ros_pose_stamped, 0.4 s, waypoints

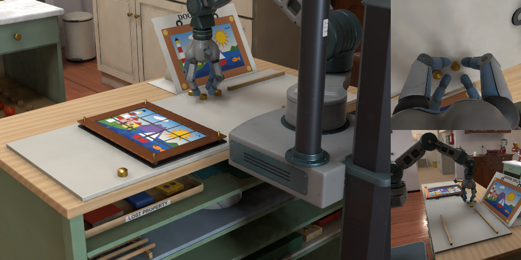R 615 -127 849, 0 0 -100, 97 26 0, 41, tips 0 -30 157, 30 0 157, 0 30 157, -30 0 157. Base. Camera -838 1086 1493, 72 -58 -38, -64 -77 -2
pose: {position: {x: 0.6150, y: -0.1274, z: 0.8486}, orientation: {x: 0.608, y: 0.794, z: 0.001, w: 0.000}}
gripper: {position: 0.0413}
thumb: {thumb_x: 0.0000, thumb_y: -0.0298, thumb_z: 0.1574}
index: {index_x: 0.0303, index_y: 0.0000, index_z: 0.1574}
middle: {middle_x: 0.0000, middle_y: 0.0305, middle_z: 0.1574}
ring: {ring_x: -0.0302, ring_y: 0.0000, ring_z: 0.1574}
base: {forward: 0.0000, left: 0.0000, turn_left: 0.000}

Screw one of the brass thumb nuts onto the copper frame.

pose: {position: {x: 0.6167, y: -0.1280, z: 0.8296}, orientation: {x: 0.608, y: 0.794, z: 0.001, w: 0.000}}
gripper: {position: 0.0416}
thumb: {thumb_x: 0.0000, thumb_y: -0.0305, thumb_z: 0.1576}
index: {index_x: 0.0303, index_y: 0.0000, index_z: 0.1575}
middle: {middle_x: 0.0000, middle_y: 0.0305, middle_z: 0.1576}
ring: {ring_x: -0.0303, ring_y: 0.0000, ring_z: 0.1576}
base: {forward: 0.0001, left: 0.0000, turn_left: 0.000}
